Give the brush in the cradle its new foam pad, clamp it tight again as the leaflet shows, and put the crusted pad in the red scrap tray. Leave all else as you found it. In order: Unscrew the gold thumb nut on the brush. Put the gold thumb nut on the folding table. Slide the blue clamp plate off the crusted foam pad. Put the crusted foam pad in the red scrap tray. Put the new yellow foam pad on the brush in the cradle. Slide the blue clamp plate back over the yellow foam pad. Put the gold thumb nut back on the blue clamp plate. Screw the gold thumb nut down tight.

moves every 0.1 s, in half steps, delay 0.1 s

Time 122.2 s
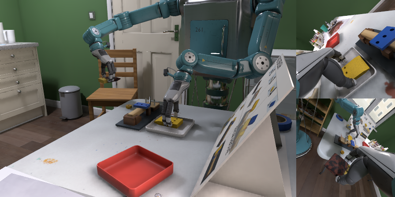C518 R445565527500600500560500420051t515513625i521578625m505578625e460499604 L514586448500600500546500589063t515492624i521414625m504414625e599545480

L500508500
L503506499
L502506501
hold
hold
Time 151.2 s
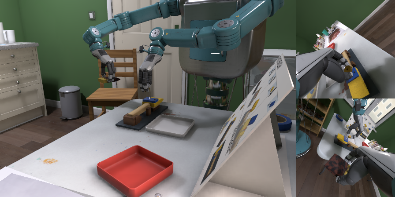C518 R446565527500600500560500420051t515512624i521578626m504578625e460499605 L493567486499600500537500593019t516470624i522435625m504437624e566515473

L510500491501466498500e487494516
L509500493500466500500e487496516
L509502495498468499500e484492517
L507502494498468499500e484490517
L506504496500468500500e485496520
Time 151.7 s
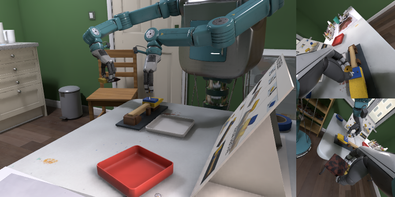C518 R446565527500600500560500420051t515512624i521578626m504578625e460500605 L495567485500600500510500600019t516470624i522435625m504437624e562513477

L504506500500472500500
L502510501500480500500e489494517
L500514500500488500500e492490510
L499512497t502485496e493494506
L501506498500498500500
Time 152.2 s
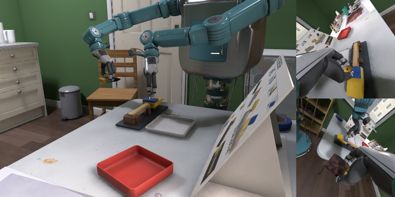C518 R445565527500600500560500420051t514512624i521578626m504578625e460499605 L496570484500600500488500599019t516470624i522435625m504437624e559511481

hold
L500500500i498512496m500503499
Lm500502499
Lt501486496i499511497
hold
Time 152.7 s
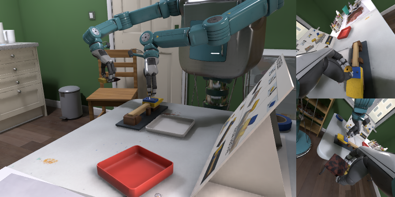C518 R445565527500600500560500420051t514512624i521578626m504578625e460499605 L496570484500600500487500599019t516470624i521435625m504437624e559511481

L500502500498500499500
L500502500496500498500t502487496
L500502500496500498500
L499502502496500498500
L499502502496500498500
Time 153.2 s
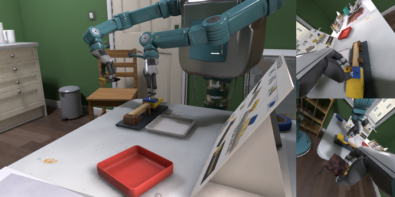C518 R446565527500600500560500420051t514512624i521578626m504578625e460499605 L496571484501600498487502599019t516470624i521435626m504437624e558511482

L499502502496500498500
L499502502
L500504500
L503504499
L503504499
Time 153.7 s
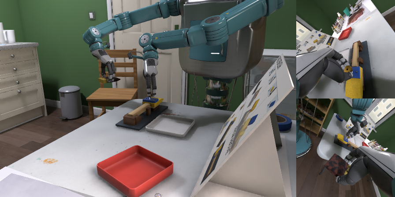C518 R446565527500600500560500420051t514512624i521578626m504578625e460499605 L495571484502600496487504599019t516470624i521435626m504437624e558511484

Rt501520497m501493499 L502504501
L500504500
L500504500t501485496i499512496
L498502499i499513496m501503499
hold
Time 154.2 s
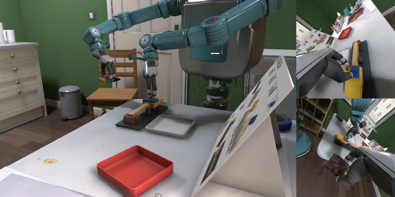C518 R445565527500600500560500420051t515513624i521578626m504579625e460499605 L496572484502600496487504599019t515470624i521435625m504437624e558512484

Lt502485496
L500500500i499512496m500503499
hold
Lt502486496i499511496
hold
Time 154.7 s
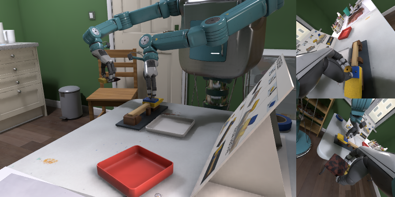C518 R446565527500600500560500420051t515513624i521578626m504579625e460499605 L496572484502600496487504599019t515470624i521435625m504437624e558512484

L500502500i500511497m500502499
Lt502485496i500512497m500503499
L502504501t503484495i500512496
L501504503
Lt502485496i499512496
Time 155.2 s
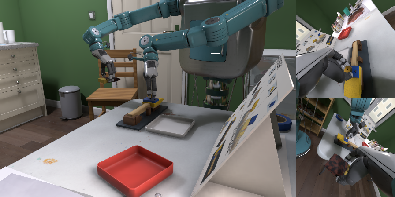C518 R445565527500600500560500420051t515513624i521578626m504579625e460499605 L496573484502600496487504599019t515470624i521435625m504437624e558512484

Lt502486496
L500500500
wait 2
Rt502520497m500492498
L500500500500504500500
L500500500500508500500
L500500500500514500500
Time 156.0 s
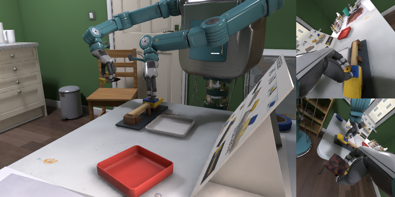C518 R445565527500600500560500420051t515513624i521578626m504578625e460499605 L496573484502600496488504599019t516470624i521435625m504437624e558512484

L500500500500522500500
L500500500500528500500
L502500501500534500500
L502500501500536500500
L502500501500538500500
